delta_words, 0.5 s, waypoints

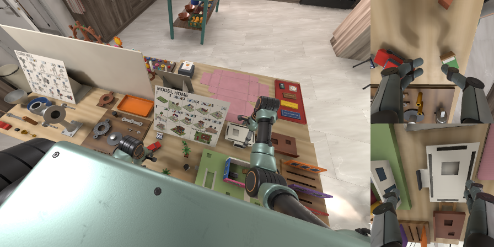R 339 670 329, -2 100 -9, 29 9 95, 126, tips 0 -75 145, 12 74 146, -12 74 147. L -210 721 186, 0 100 0, -34 0 -94, 35, tips 0 27 145, 12 -25 146, -12 -26 146. Base. Camera 770, 0 86 51, 100 0 0

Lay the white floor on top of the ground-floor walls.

R right 6 down 34 away 26 tipnear 2 tipleft 1t500500500i500500500m500500500 L right 1 down 1 away 3t500501500i500500500m500501500 B500500500
